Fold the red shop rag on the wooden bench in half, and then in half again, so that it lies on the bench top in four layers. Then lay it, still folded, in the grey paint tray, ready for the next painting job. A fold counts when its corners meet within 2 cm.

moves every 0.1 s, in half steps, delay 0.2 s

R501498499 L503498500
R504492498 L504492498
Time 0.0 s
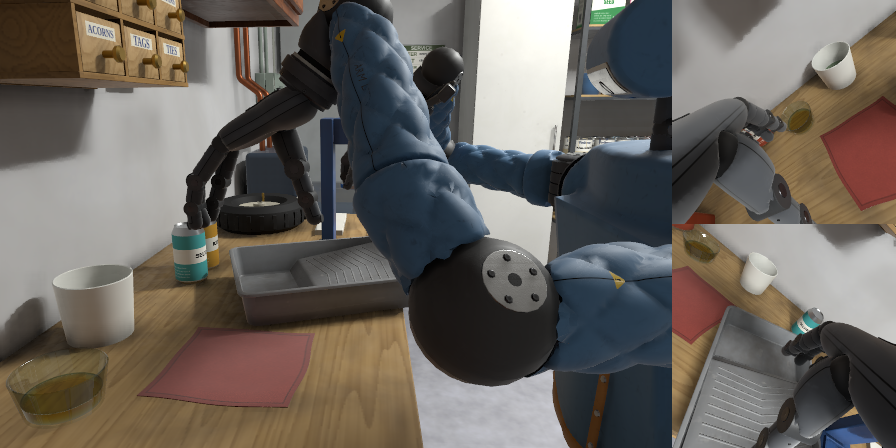C514 R519534466500600500400500507096t517487622i529606624m506607625r482607621e558529527 L478528378500600500600500493096t517513622i529394623m506393625r482393621e523531322

R504482498e504486498 L504482498e503488503
R504468498e510470501 L504468498e509474505
R507456498e514458500 L507456498e510464507
R506448500e511454497 L507448498e510462512
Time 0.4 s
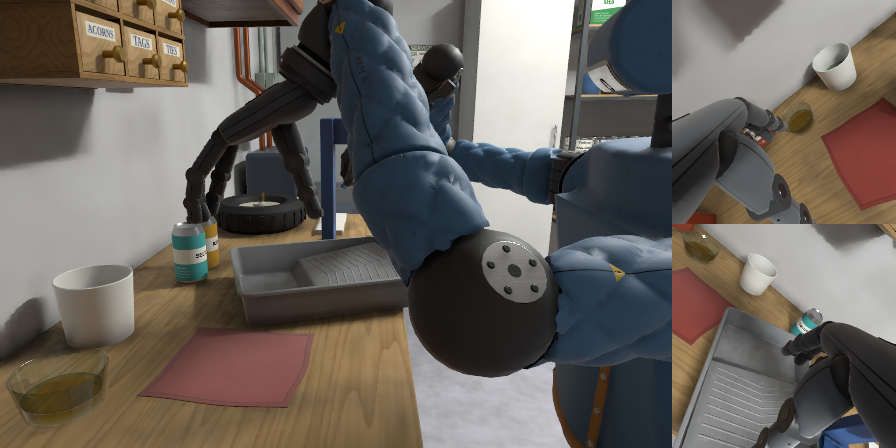C514 R519530466500600500400500507096t517487622i529606624m506607625r482607621e559525527 L478524378500600500600500493096t517513622i529394623m506393625r482393621e524528322

R501444499501500501500e510452496 L501444499e509458517
R500448497e510452496 L500448500e509458514
R501454499e510458498 L501456499500500503500e509462508
R504458498e510462498 L503458497e509466505
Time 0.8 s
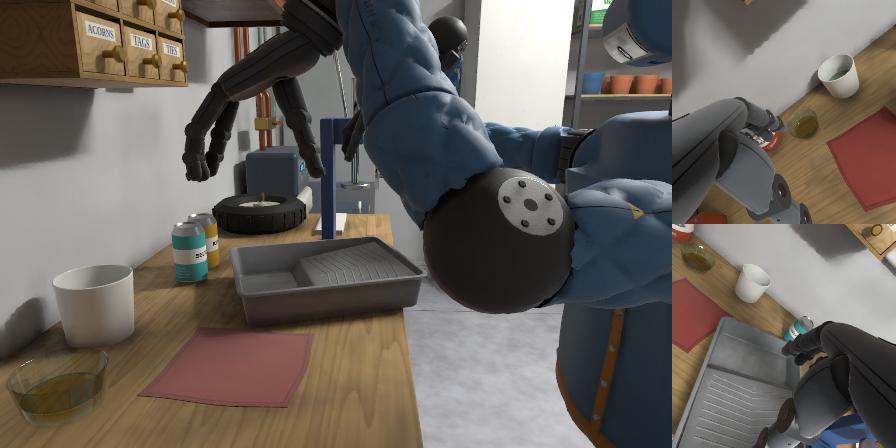C514 R519519466500600501400500507096t517487622i529606624m506607625r482607621e561514526 L479513378501600500600499493096t517513622i529394623m506393625r482393621e526518325

R503460497e510462498 L503458497500500500500e509464508
R501456499e510458498 L501456499e509460511
R501454499e510456498 L503456500e507460510
R501456499e508458500 L503458500e507464510
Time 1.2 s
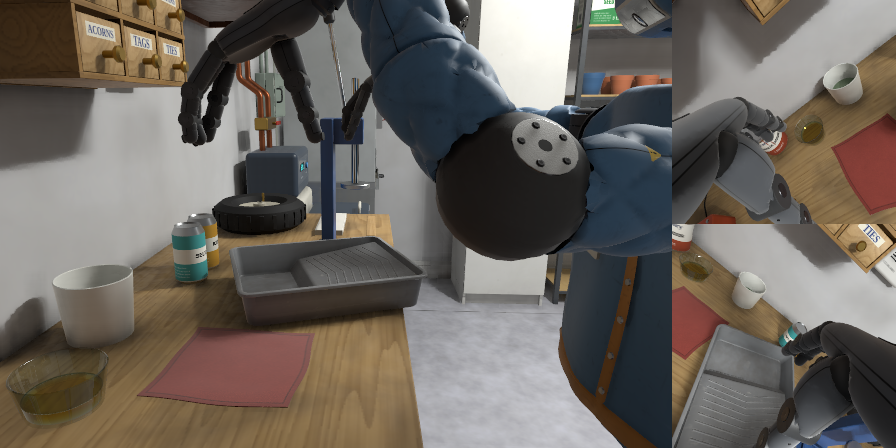C514 R519508466500600501400500507096t517487622i529606624m506607625r482607621e564505526 L478502378500600500600500493096t517513622i529394623m506393625r482393621e528510327

R501458499e508460500 L501460499e507466510
R501458499e508460500 L501458499e506464511
R501464499e507464498 L501464499e506470511
R501474499499500499500e507472501 L500476500e506478508
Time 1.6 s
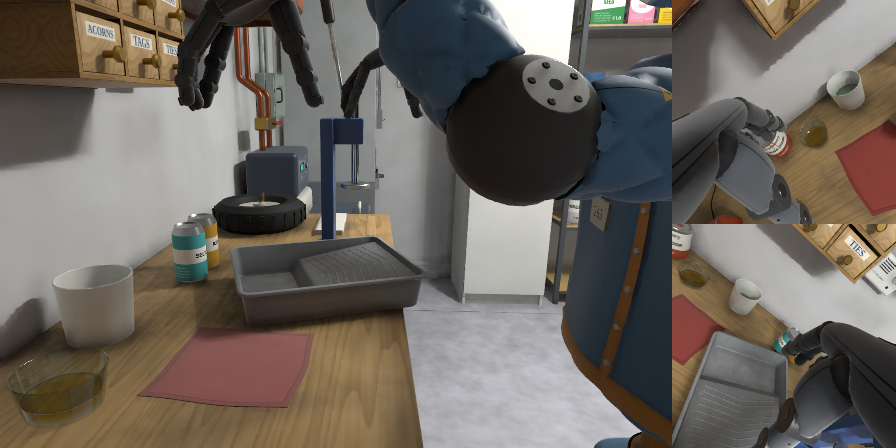C514 R519501466500600501400500507096t517487622i529606624m506607625r482607621e566495526 L478495378500600500600500493096t517513622i529394623m506393625r482393621e530502328

Re504484501 L500488497500500500500e503490506
R501496499
L501498499
hold
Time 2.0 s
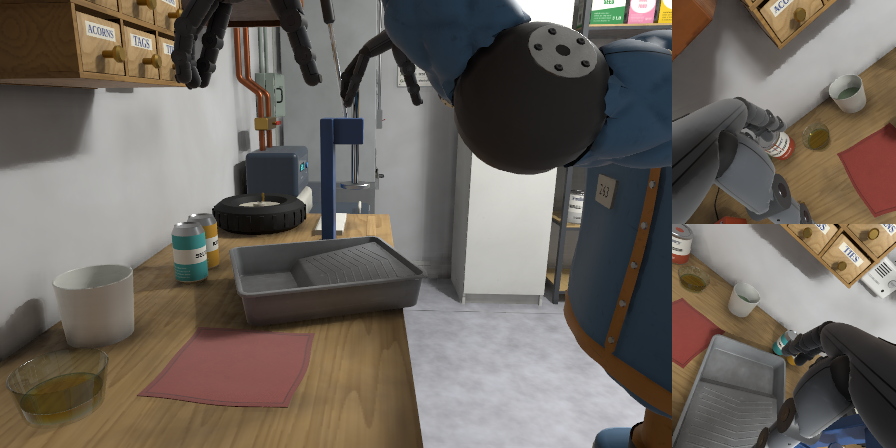C514 R519498466500600500400500507096t517487622i529606623m506607625r482607621e567491526 L478492378500600500600500493096t517513622i529394623m506393625r482393621e531499329

hold
R507508487486502495500t500501501i500499501m500498500r500498500e507504507
R506522473469506487500t500507502i499493501m500493500r501493500
R508530463456510477500t500511501i499489501m500488500r501488500
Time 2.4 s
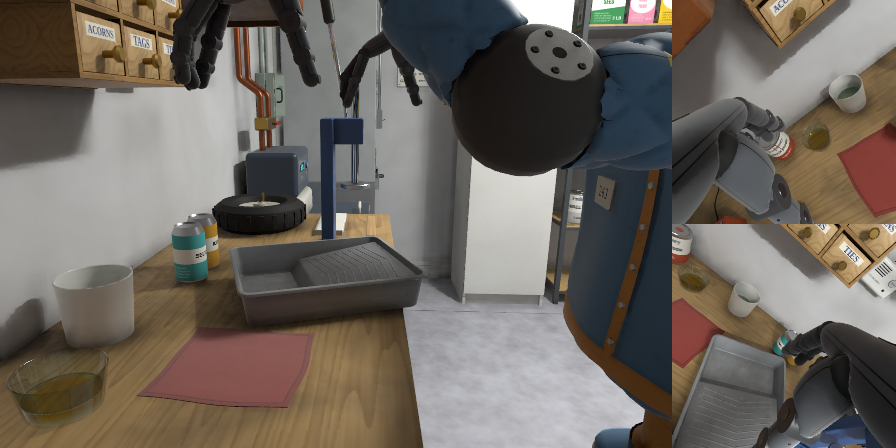C514 R519499464502600496400502507096t517488622i529606624m506607625r482606621e568491527 L478492378500600500600500493096t517513622i529394623m506393625r482393621e531499330

R510532454443516470500t500509501i499488501m500488500r501488500
R513530449434524462500t500506500i499495500m500495500r500495500
R513526446428530454500t500505500i500496500m500495500r500496500
R510522446428536448500t500505501m500499500
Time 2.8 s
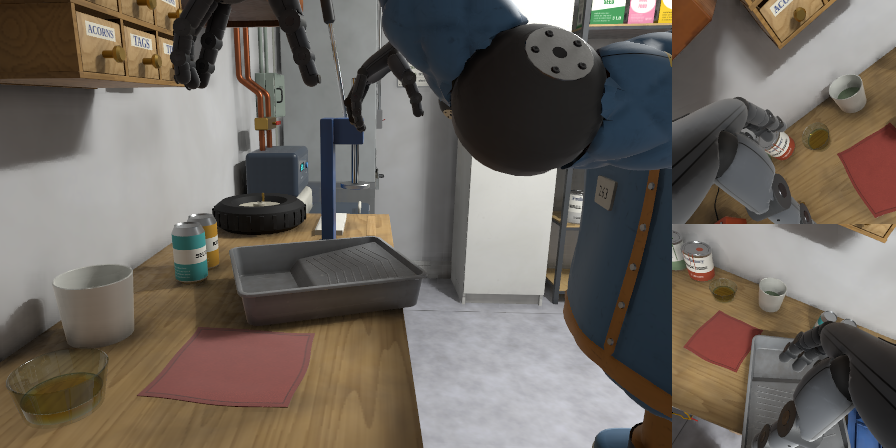C514 R521506454520587454405529513079t517498624i528593625m506594625r483594621e569500529 L478492378500600500600500493096t517513622i529394623m506393625r482393621e531499330

R506518450432540444500t500513501i500493501m500496500
R499514455436542437500t500503500i500499500m500499500
R493512458440544432500t500508500i500496500m500497500r500499500
R489514459446544426500t500495499i500503499m500499500
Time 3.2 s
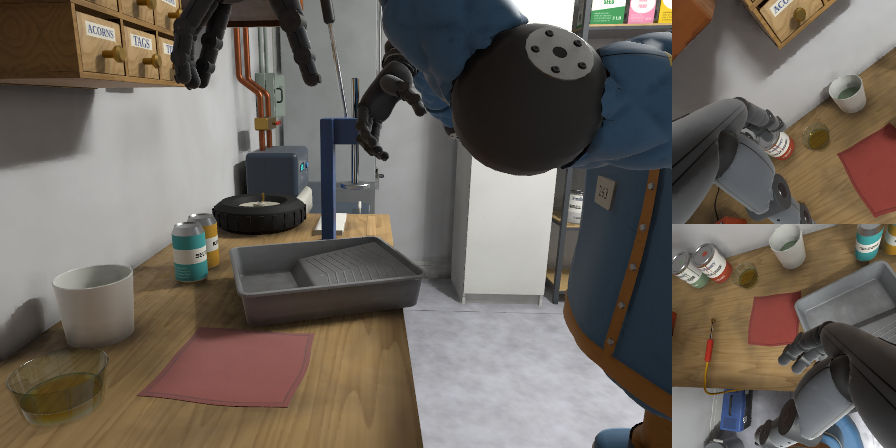C514 R522509441528539412432573511065t517508624i527588625m506591625r483592621e573512530 L478492378500600500600500493096t517513622i529394623m506393625r482393621e531499330

R489516462448542424500m500499500e510540496
R488516464451540421500i500503500m500501500e510536496
R485518466453538419500
R484518468454534415500
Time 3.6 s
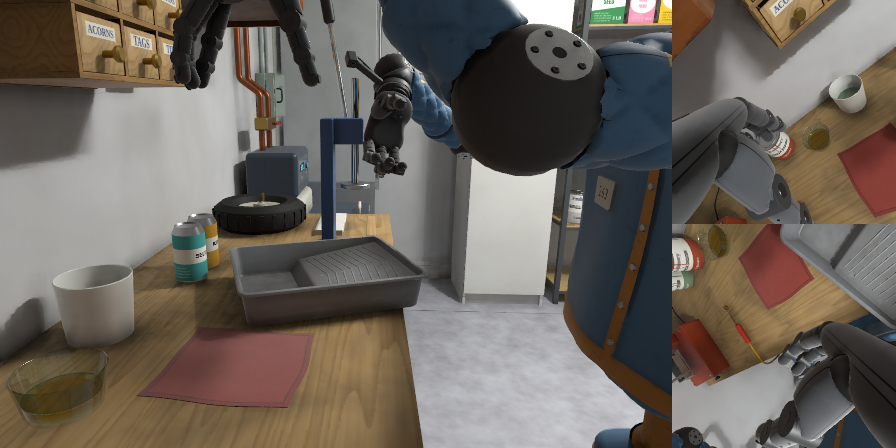C514 R518511433504489401485598489070t517504624i528591625m506590625r483591621e576521529 L478492378500600500600500493096t517513622i529394623m506393625r482393621e531499330

R485518469455532413500
R484518471458528413500
R485518472457526412500
R484518471454524412500
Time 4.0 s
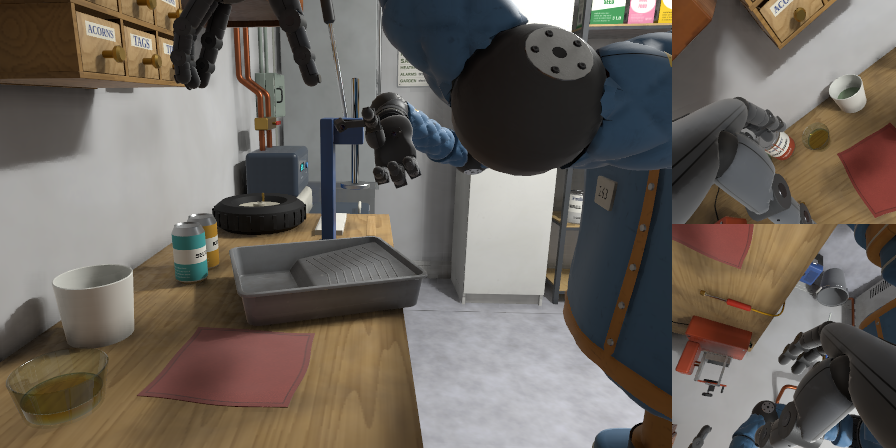C514 R512514426464467413540579454071t517503623i528591625m506591625r483591621e577530527 L478492378500600500600500493096t517513622i529394623m506393625r482393621e531499330

R484516468454520412500
R484516468454518412500
R484514471452518414500
R482514472450516414500
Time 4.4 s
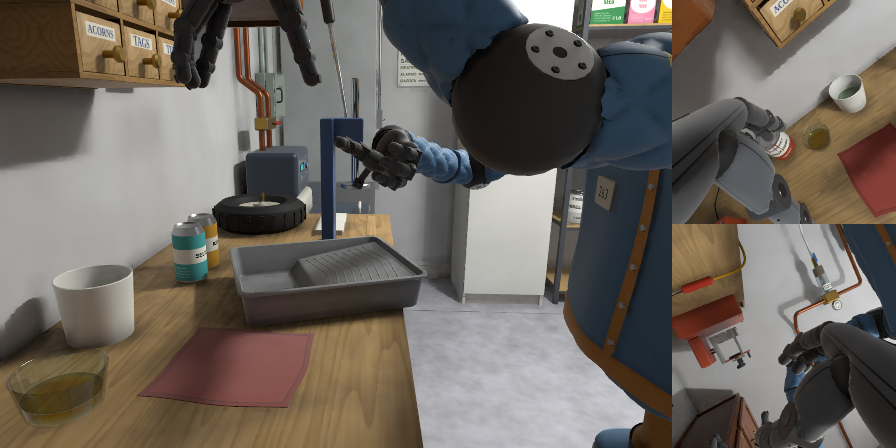C514 R507519421430477433565519426072t517503623i528591625m506591625r483591621e578538523 L478492378500600500600500493096t517513622i529394623m506393625r482393621e531499330

R478512471450516414500
R475512471448518415500
R472514471448520418500
R468520473451522418500
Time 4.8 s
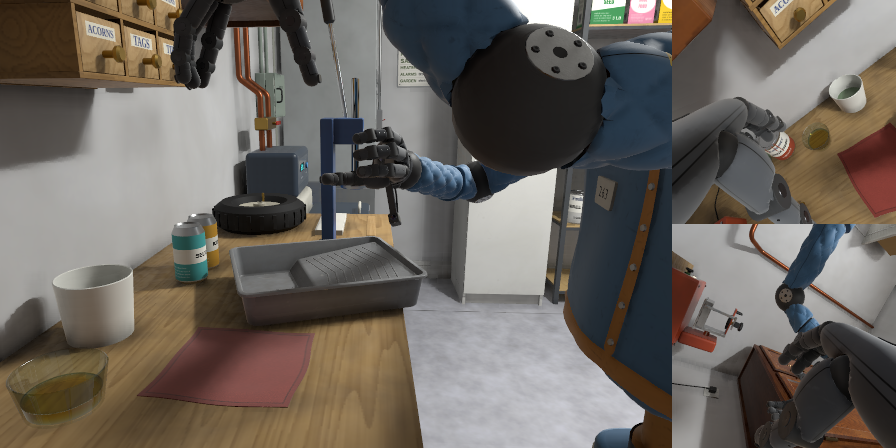C514 R500524414415510448538443427072t517503623i528591625m506591625r483591621e578544517 L478492378500600500600500493096t517513622i529394623m506393625r482393621e531499330

R467524474454526418500
R464532474458530419500
R463544473465534420500
R461556474478536424500
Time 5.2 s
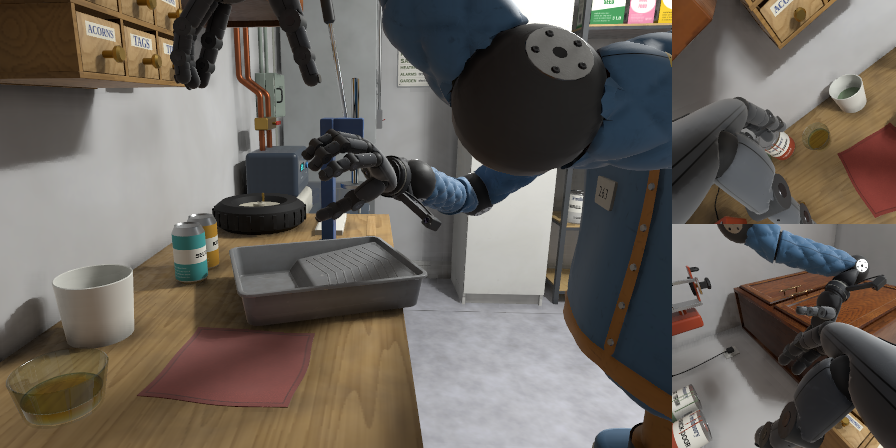C514 R492533409424547455477416452072t517503623i528591625m506591625r483591621e574549508 L478492378500600500600500493096t517513622i529394623m506393625r482393621e531499330

R464566477488538425500
R470576480498542429500
R476584485508542430500
R484588491515544435500
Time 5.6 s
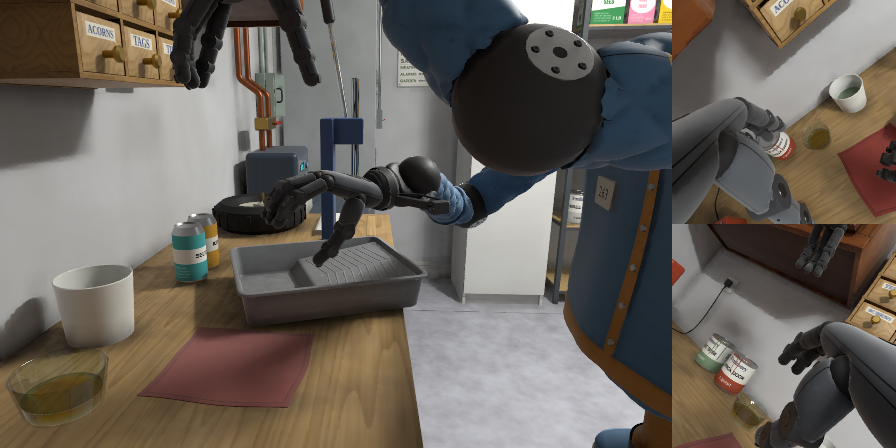C514 R485551404449581470423442473072t517503623i528591625m506591625r483591621e566552492 L478492378500600500600500493096t517513622i529394623m506393625r482393621e531499330

R493586493521546437500
R506576494523542444500e468480412
R514560497521536454500
R516544501519528468500
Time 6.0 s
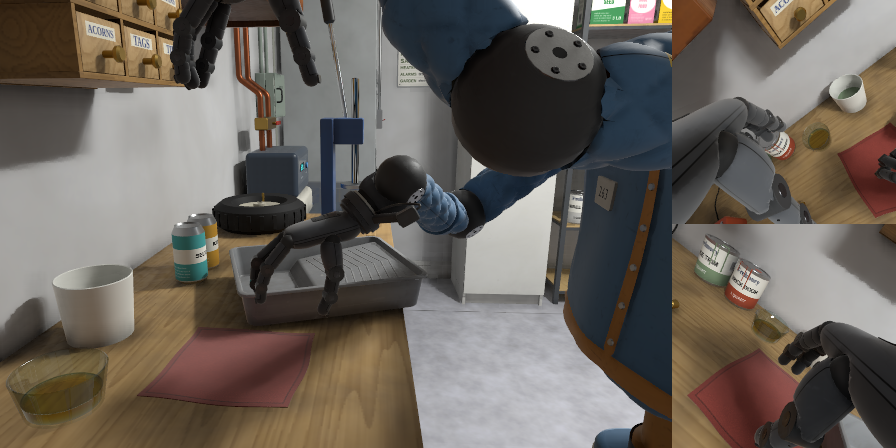C514 R485568403482598492402481494072t517503623i528591625m506591625r483591621e558550472 L478492378500600500600500493096t517513622i529394623m506393625r482393621e531499330

R514528502515520478500
R509510503508510488500
R504500501
hold
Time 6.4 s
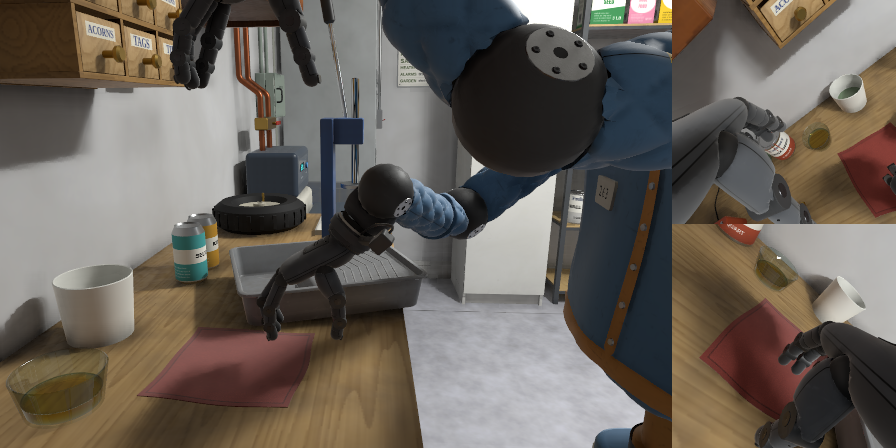C514 R488575403500600504400499509072t517503623i528591625m506591625r483591621e556548463 L478492378500600500600500493096t517513622i529394623m506393625r482393621e531499330

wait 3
R504496501
hold
R503496503
hold
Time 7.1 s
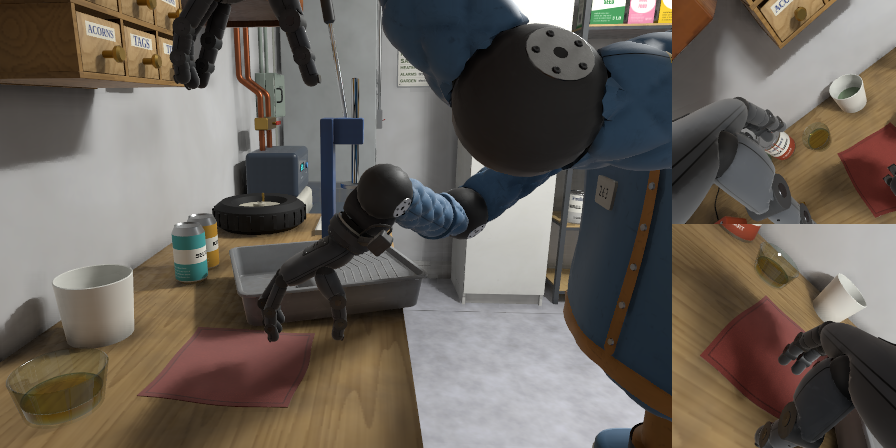C514 R488575404500600504400499509072t517503623i528591625m506591625r483591621e556548463 L478492378500600500600500493096t517513622i529394623m506393625r482393621e531499330

hold
R507516501496502496500
R513538504493504493500
R511546505494504494500
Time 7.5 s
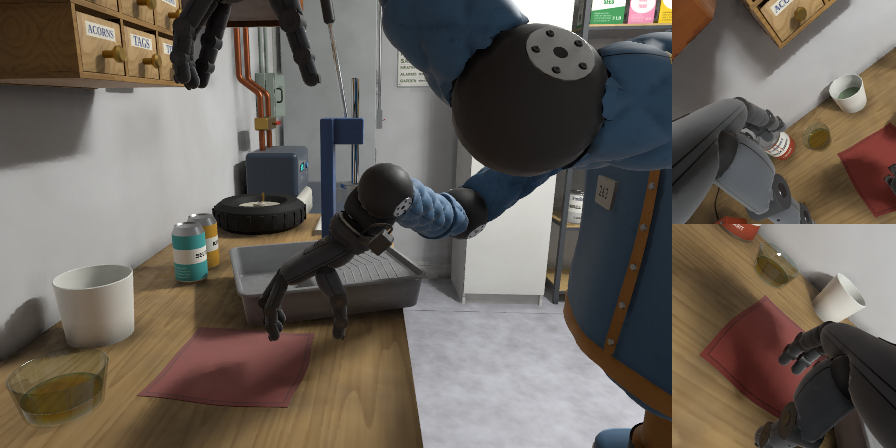C514 R489577404501600503400501509072t517503623i528591625m506591625r483591621e557549463 L478492378500600500600500493096t517513622i529394623m506393625r482393621e531499330

R506540503
R504530501
R504520501
R514508502500496500500
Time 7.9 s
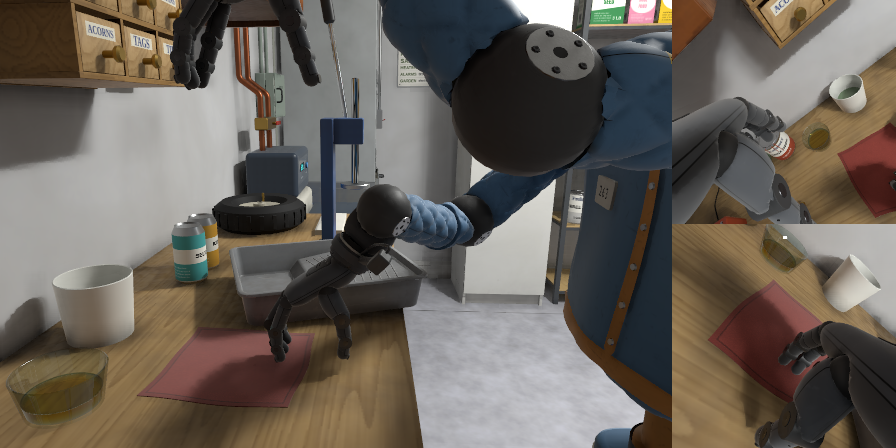C514 R490585404504600500401504511072t517503623i528591625m506591625r483591621e560552464 L478492378500600500600500493096t517513622i529394623m506393625r482393621e531499330

R526508505500492500500
R537508508500488497500i500499500
R548506507500484497500m500497501e514514532
R555506506501484496500e515514534
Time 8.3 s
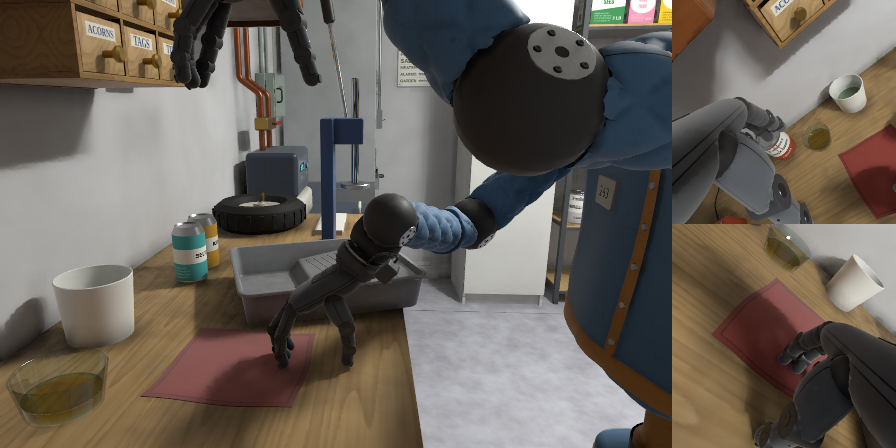C514 R493586405501600500400501507073t517503623i528592625m506594624r483591621e562555467 L478492378500600500600500493096t517513622i529394623m506393625r482393621e531499330

R555506506501484496500i500498500m500496501
R555508506500484494500m500495501
R555508506500484494500
R555508506501482496500m500495501
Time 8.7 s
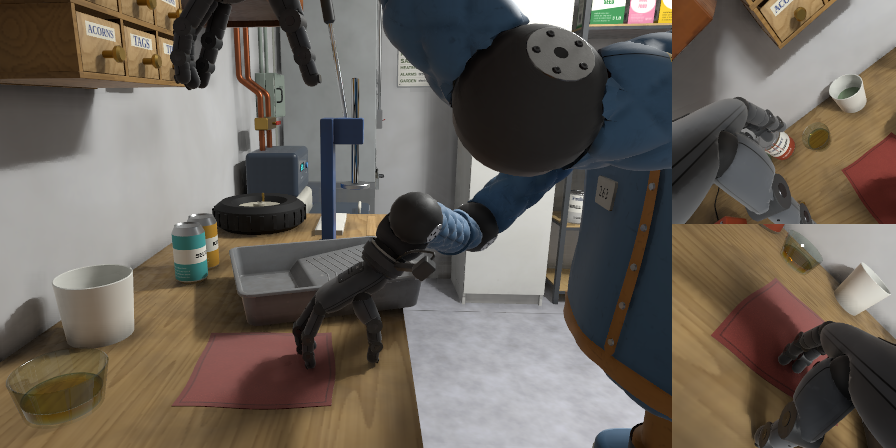C514 R503586406501600501400501495073t517503623i528591625m506594624r483591621e566558474 L478492378500600500600500493096t517513622i529394623m506393625r482393621e531499330

R555508506501482496500m500494501
R555506506500484494500i500501500
R555506506500484494500
R552506506501484496500m500495500
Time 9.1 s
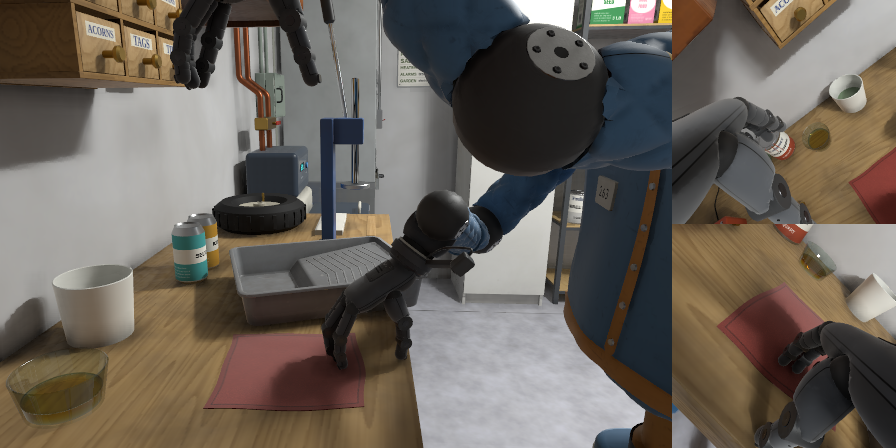C514 R514586406500600501402501482072t517503623i528590625m506592625r483591621e570560480 L478492378500600500600500493096t517513622i529394623m506393625r482393621e531499330

R552506506501484496500e512502525
R548508504501490501500
R545510502500496511500
R542512499498498517500
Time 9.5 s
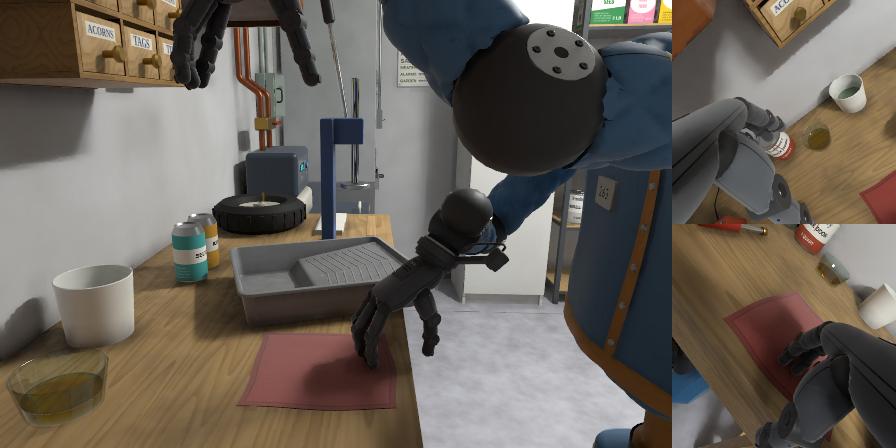C514 R524586407500600501404500471071t517503623i528591625m506590624r483591621e574562485 L478492378500600500600500493096t517513622i529394623m506393625r482393621e531499330

R537514499495500517500
R530516501493500519500m500498501
R523516502492498523500
R517510502491498530500
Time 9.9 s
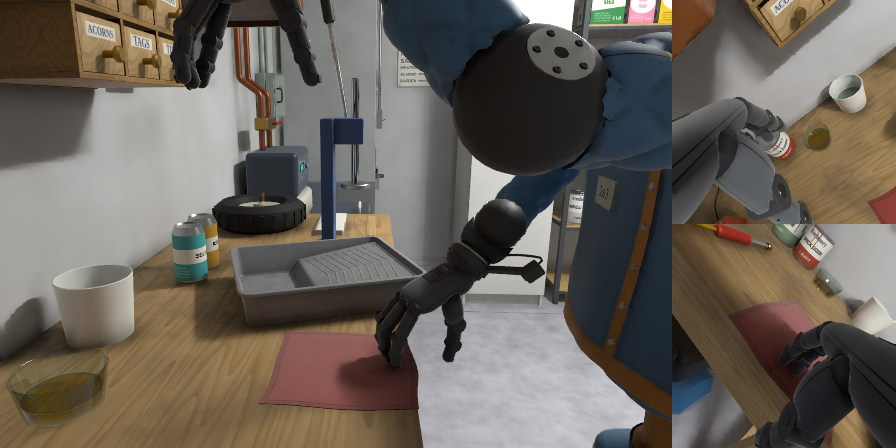C514 R530588407485599498405485471071t517503623i528591625m506590624r483591621e582565489 L478492378500600500600500493096t517513622i529394623m506393625r482393621e531499330

R511504503490500534500
R504502501488500536500e536504526
R500506500488498536500m500502499
R494508500491498530500m500503499
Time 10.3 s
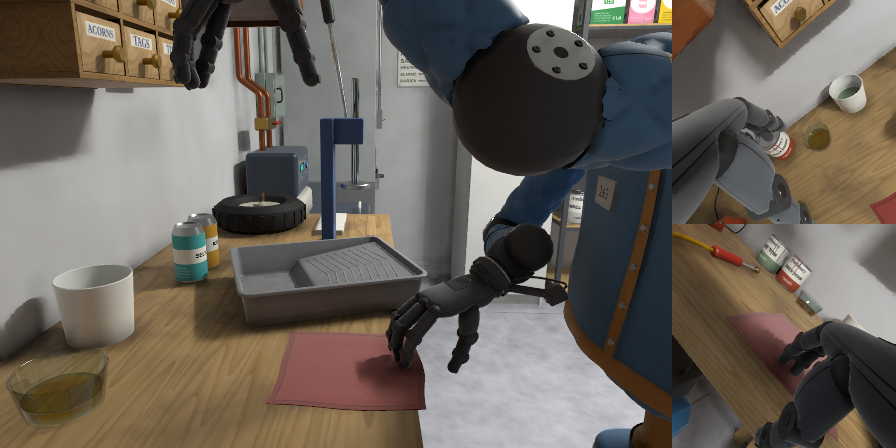C514 R532589407462592491412461473070t517503623i528591625m506588625r483591621e591568495 L478492378500600500600500493096t517513622i529394623m506393625r482393621e531499330

R487506499493498521500
R472502492
R459498488
R456496486
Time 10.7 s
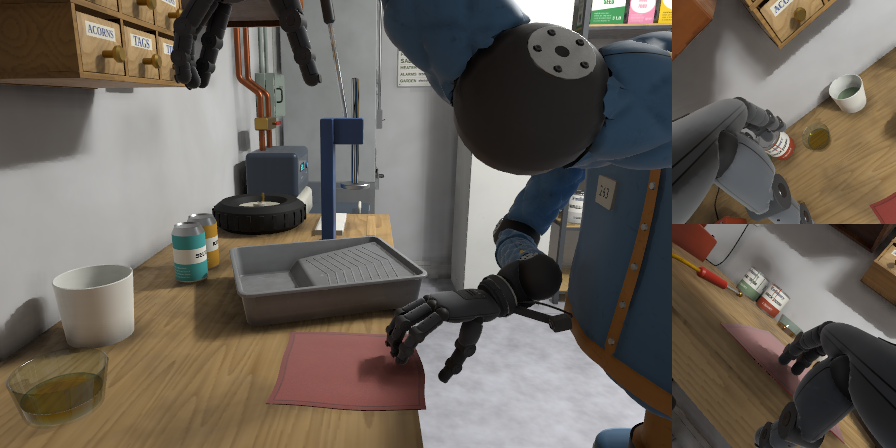C514 R529591407445582485422443474071t517503623i528591625m506591624r483591621e594568496 L478492378500600500600500493096t517513622i529394623m506393625r482393621e531499330

R463498487e471496484
R480498492499500501500e480496492
R496496499
hold
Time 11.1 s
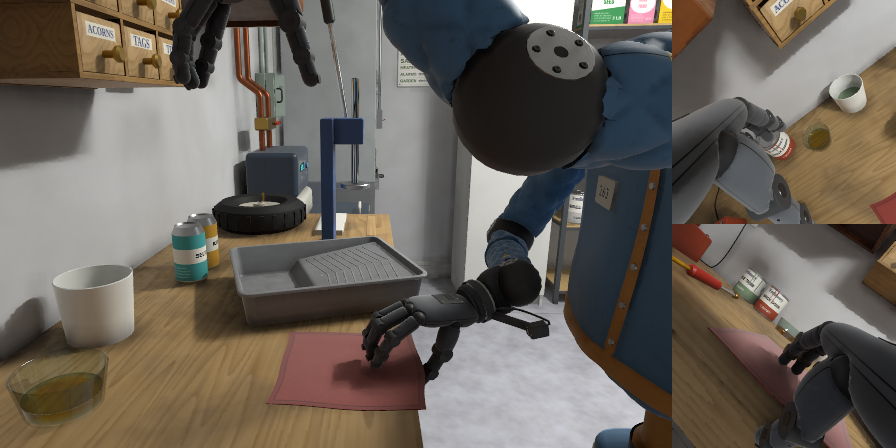C514 R520591404445582484422443475072t517502623i528591625m506591624r483591621e589567493 L478492378500600500600500493096t517513622i529394623m506393625r482393621e531499330

hold
R504496501t500504500i500497500m500497500r500497500
R509496503t500502500i500495500m500495500r500495500
R510494504t500501500m500495500
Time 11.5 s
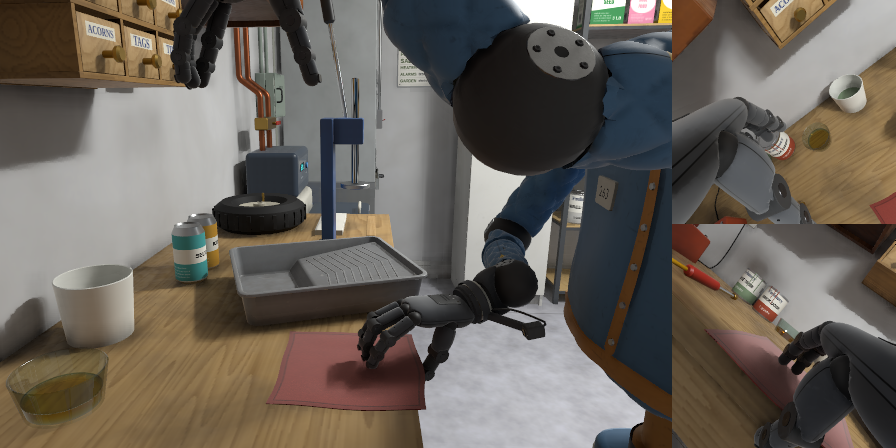C514 R520591404444582484422442475071t517503623i528591625m506590624r484591621e589567493 L478492378500600500600500493096t517513622i529394623m506393625r482393621e531499330

R509494503i500495500m500495500r500495500
R506494503i500495500m500495500r500495500
R506496503i500495500m500495500r500495500
R506496503i500495500m500495500r500495500
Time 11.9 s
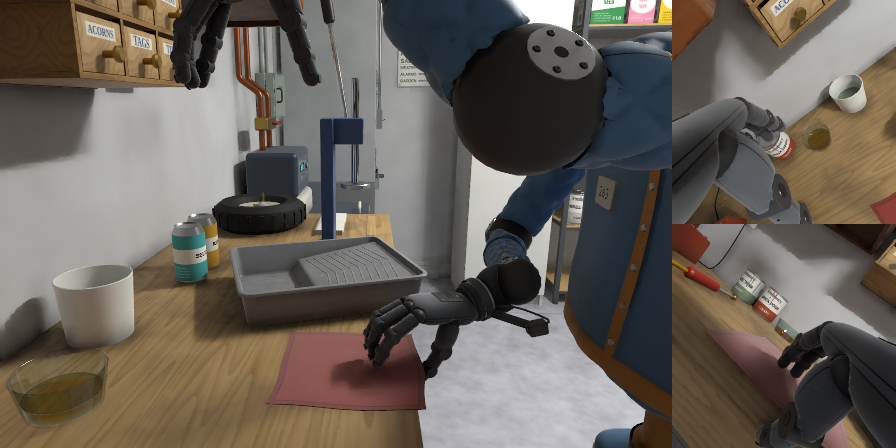C514 R521590405444582484422442475064t517504623i527584625m506584624r484584621e589567494 L478492378500600500600500493096t517513622i529394623m506393625r482393621e531499330

R507496501i500495500m500495500r500495500
R507496501i500495500m500495500r500495500
R507496501i500495500m500495500r500495500
R507494501i500495500m500495500r500495500
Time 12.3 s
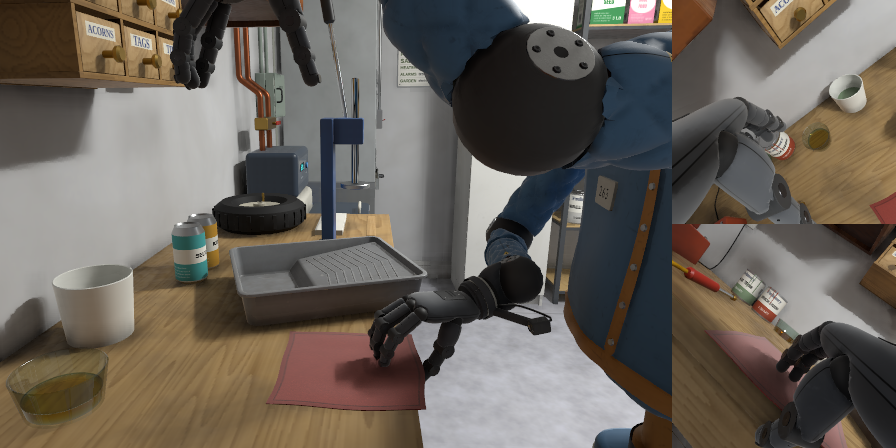C514 R522589405444582484422442475058t517504623i526578625m506578624r485578621e590567495 L478492378500600500600500493096t517513622i529394623m506393625r482393621e531499330

R507494501i500495500m500495500r500495500
R507496501i500495500m500495500r500495500
R507496501i500495500m500495500r500495500
R507496501i500495500m500495500r500495500
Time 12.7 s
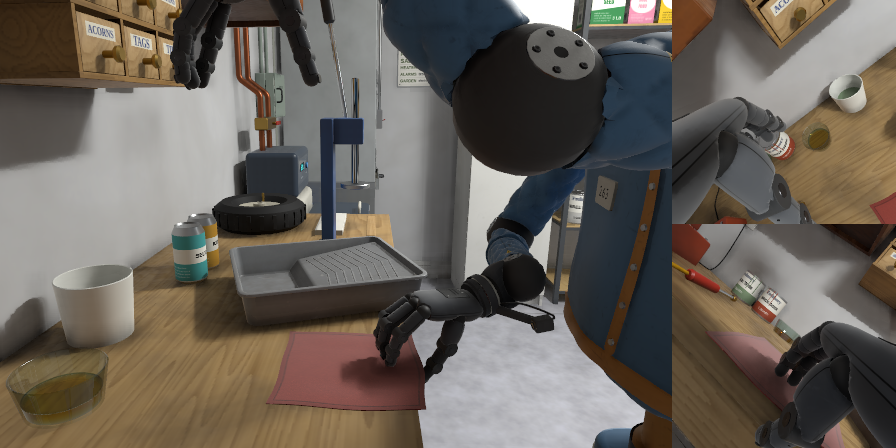C514 R523589405444582484422442475051t517504623i526572625m506572624r485572621e591568495 L478492378500600500600500493096t517513622i529394623m506393625r482393621e531499330

R507496501i500495500m500495500r500495500
R507494501i500495500m500495500r500495500
R507494501i500495500m500495500r500495500
R507496501i500495500m500495500r500495500
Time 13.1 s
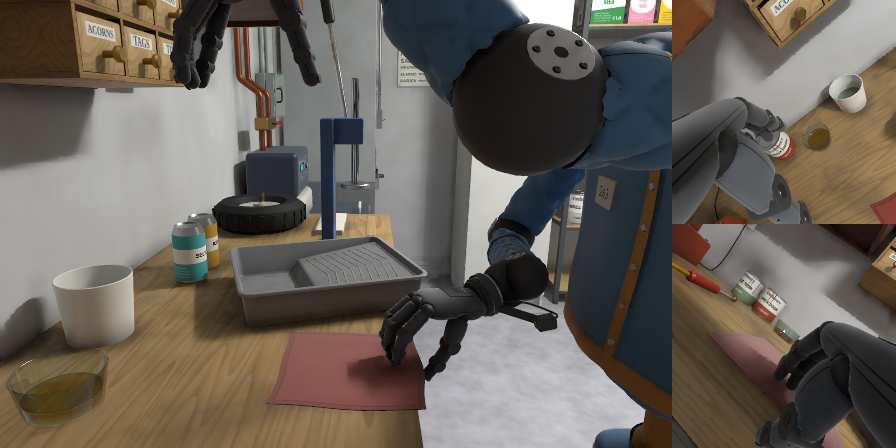C514 R524588406444582484422442475045t517504623i525566625m506566624r486566621e591568496 L478492378500600500600500493096t517513622i529394623m506393625r482393621e531499330

R507496501i500495500m500495500r500495500
R506494503i500495500m500495500r500495500
R506494503i499495500m500495500r500495500
R507496501i499494500m500495500r500495500
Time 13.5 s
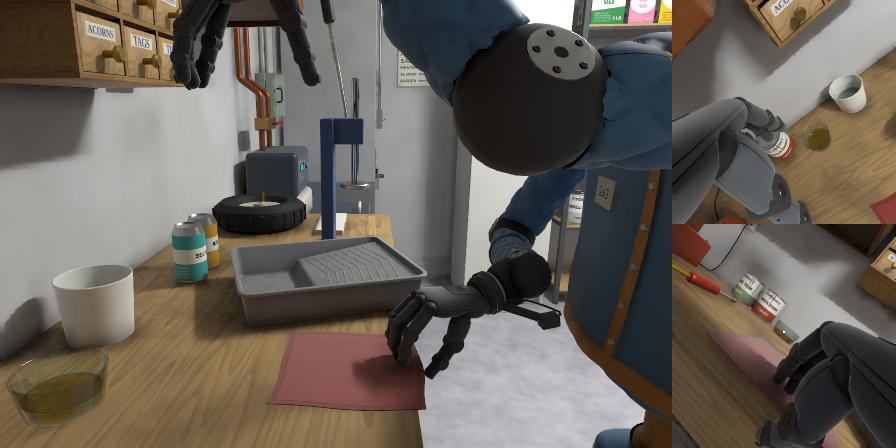C514 R525588406444582484422442475039t517504623i525560625m506560625r486560621e592568496 L478492378500600500600500493096t517513622i529394623m506393625r482393621e531499330

R507496501i499494500m500495500r500494500
R507496501i499494500m500495500r500494500
R507496501t500510500i500498499m500499499
Rt500516500i500496498m500498499
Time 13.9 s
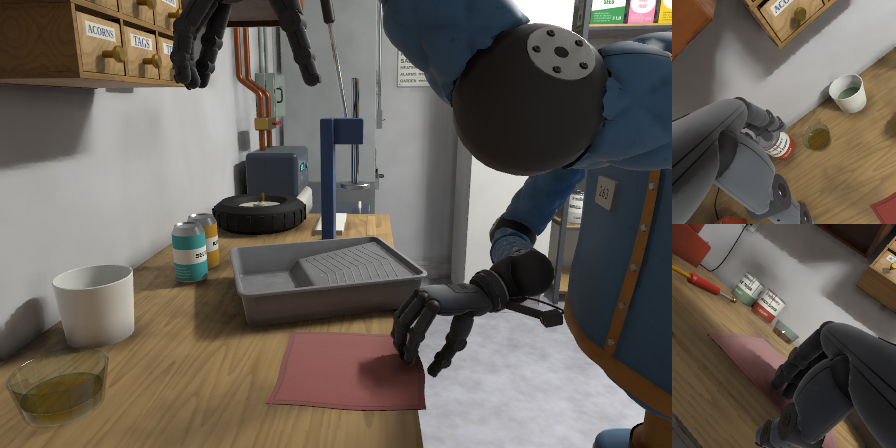C514 R527587406444582484422442475033t517504623i524554625m506554625r487553621e592568497 L478492378500600500600500493096t517513622i529394623m506393625r482393621e531499330

Rt500511500i500496499m500495500r500496500
Rt500510500m500496501r500496500
Rt500510500m500496500
Rt500510500i500498500m500497500
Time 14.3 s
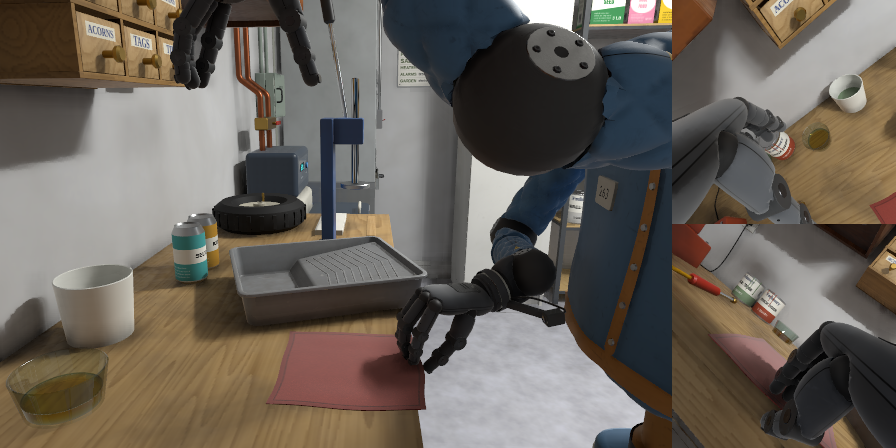C514 R527587406444582484422442475016t517517624i524549624m506550625r487549621e593568497 L478492378500600500600500493096t517513622i529394623m506393625r482393621e531499330

Rt500510500
Rt500509500m500498499
Rt500508500
Rt500508500
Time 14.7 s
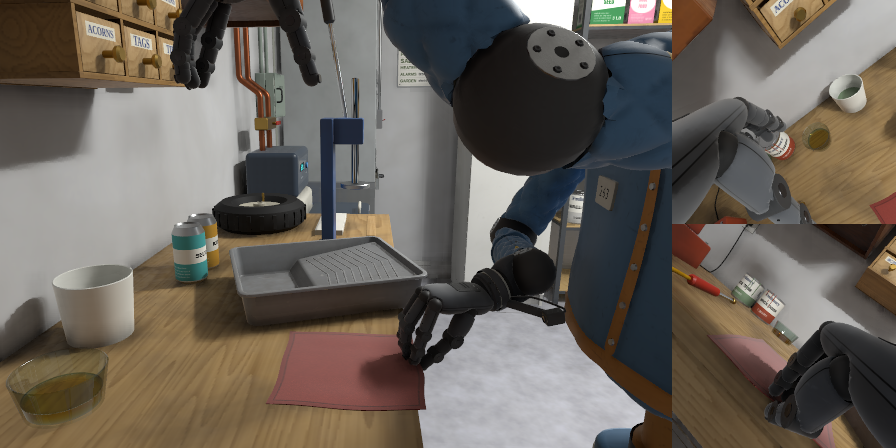C514 R527587406444581484422442475004t517529624i524548624m506550626r487548621e593568497 L478492378500600500600500493096t517513622i529394623m506393625r482393621e531499330

Rt500509500
R501498501501502499500t500505499i500501500
R497488500505510491500t500510497i500496499m500494498
R490476499509518481500t501515495i499493497m500493497
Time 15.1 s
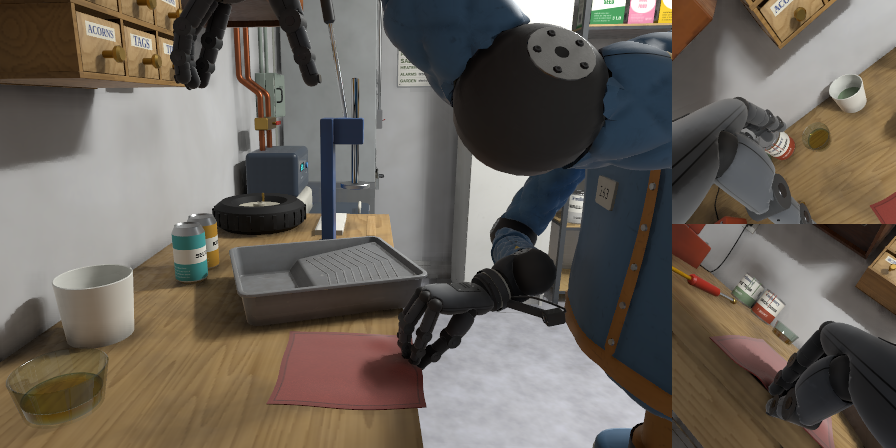C514 R527587406445582485422443475002t517532625i524549624m506551626r487548621e593568496 L478492378500600500600500493096t517513622i529394623m506393625r482393621e531499330

R482466496508522474500t501517495i499492497m500492497e459502444
R476460496506524473500e453496439
R465458500504524473500e450492436
R455460501504522473500i499493497
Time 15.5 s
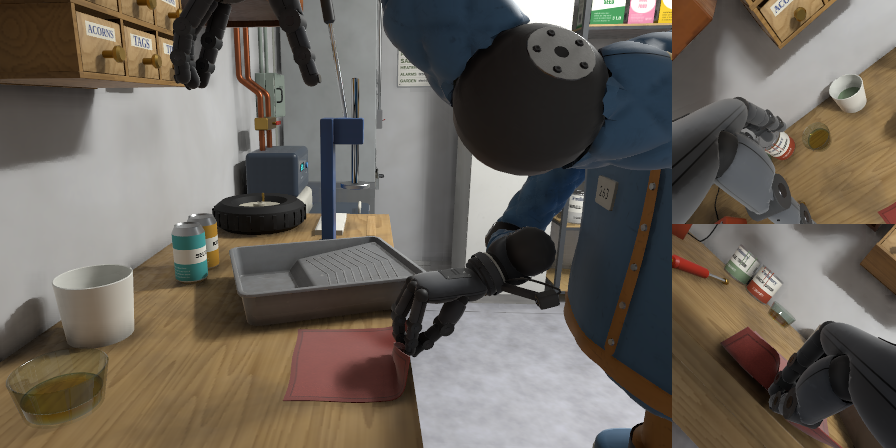C514 R523581407458591497410458485000t517537623i523547624m506549626r487547621e585568485 L478492378500600500600500493096t517513622i529394623m506393625r482393621e531499330

R445464503502522472500
R442466503501524473500
R439474503499524475500
R438482504498522473500
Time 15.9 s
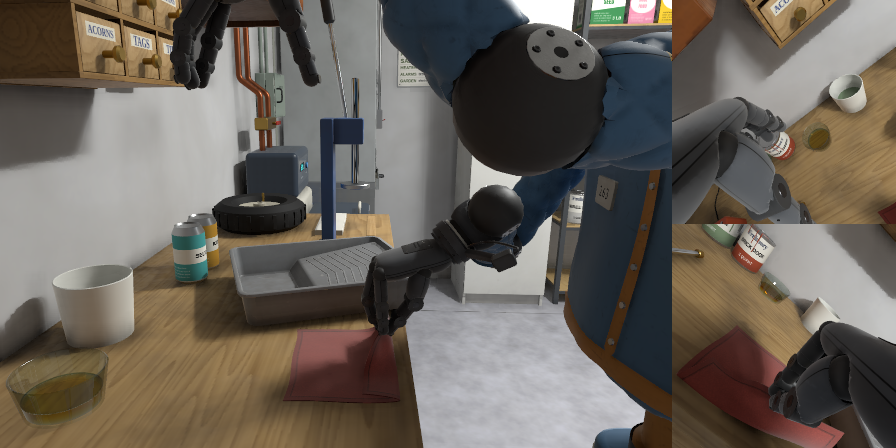C514 R512574407479598504402479502000t517537623i523546624m506549626r487547621e574565471 L478492378500600500600500493096t517513622i529394623m506393625r482393621e531499330

R458488504498516482500
hold
R501496501
hold
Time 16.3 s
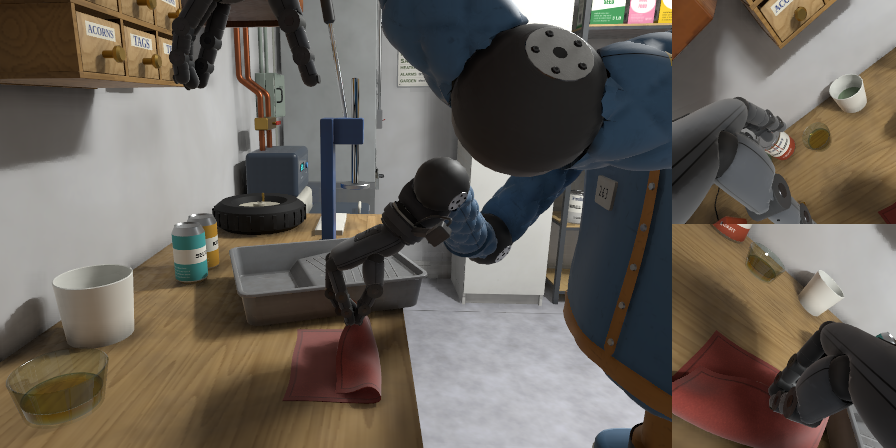C514 R503572408493600505401493513000t517537623i523547624m506549626r487547621e567560463 L478492378500600500600500493096t517513622i529394623m506393625r482393621e531499330

hold
hold
hold
hold
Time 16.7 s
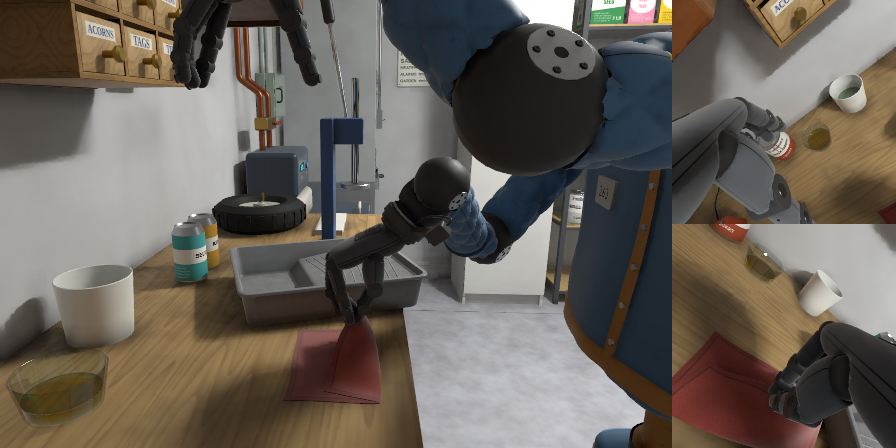C514 R503572408493600505401492513000t517537623i523547624m506549626r487547621e568560463 L478492378500600500600500493096t517513622i529394623m506393625r482393621e531499330

hold
hold
hold
hold
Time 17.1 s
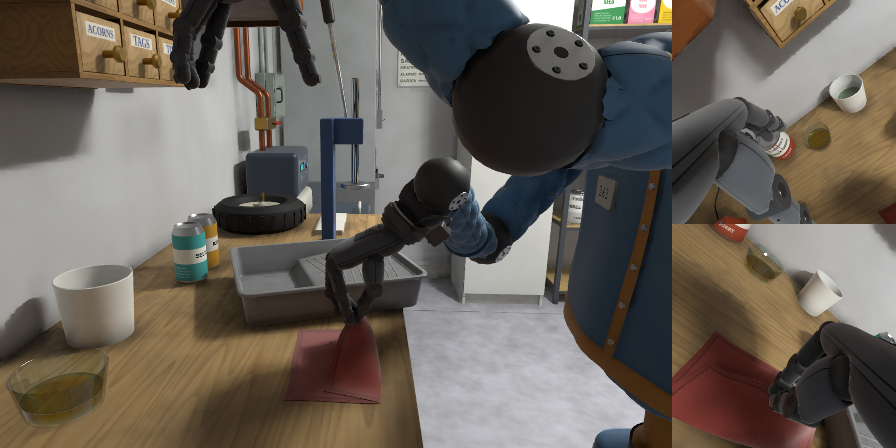C514 R503572408492600505401492513000t517537623i523547624m506549626r487547621e568560463 L478492378500600500600500493096t517513622i529394623m506393625r482393621e531499330

hold
R477496503498508490500e477480489
R452498504497514477500e456458480
R445502506494516472500e450448480
R451508506492516473500e456448483
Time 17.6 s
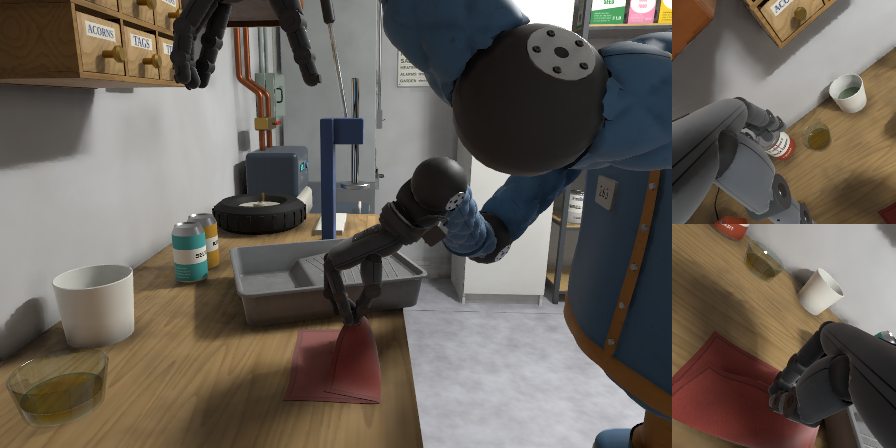C514 R500572408498600504402497517000t517537623i523547624m506549626r487547621e563556461 L478492378500600500600500493096t517513622i529394623m506393625r482393621e531499330

R455514507494516475500e459450486
R459518508494514475500e463450487
R465524508491508475500e469452490
R469528506491502475500e471452489
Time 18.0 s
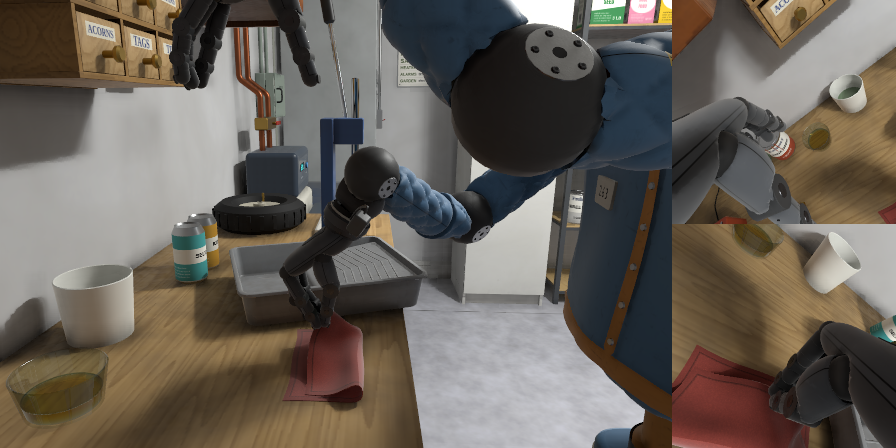C514 R489575409520598499406519529000t517537623i523546624m506549626r487547621e554545458 L478492378500600500600500493096t517513622i529394623m506393625r482393621e531499330

R477530503491500475500e474452484
R484524502491500478500e478454479
R493512504495500487500e488470486
Re494488494
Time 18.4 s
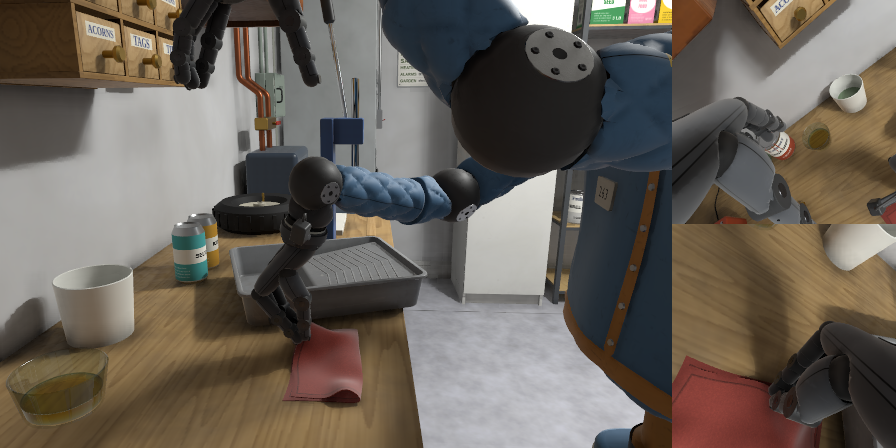C514 R483581409539592492413540529000t517537623i523547624m506549626r487547621e548534454 L478492378500600500600500493096t517513622i529394623m506393625r482393621e531499330

hold
hold
R503492500i500494498m500495497r500501500
R501486499t500498501i501509503m500510502r499514504
